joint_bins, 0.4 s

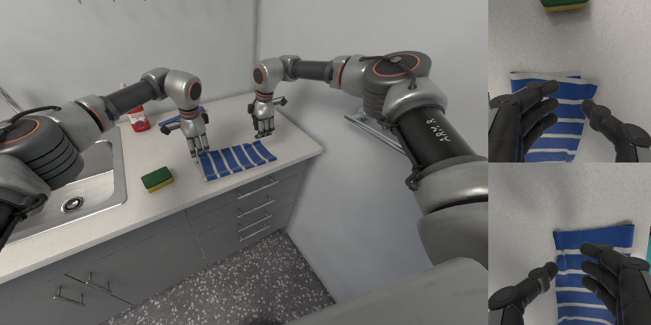R joints 101 27 -119 53 -69 72 12, 727 -255 227, 11 2 -99, -98 -16 -11, 26, tips 0 -23 145, 23 21 147, 0 21 147, -23 21 146. L joints 90 2 -92 46 -93 85 54, 686 -2 228, 10 1 -99, 98 17 11, 26, tips 0 23 145, 23 -21 147, 0 -21 147, -23 -21 147. Torso joints 725. Base. Camera 129 -22 682, 68 -19 -71, -27 -96 0

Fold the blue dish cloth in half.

128 128 128 128 128 128 128 54 128 128 128 128 128 128 128 128 128 128 128 128 117 128 132 116 137 129 140 87 128 133 128 128 123 128 128 123 128 128 123 128 128 128 128 128
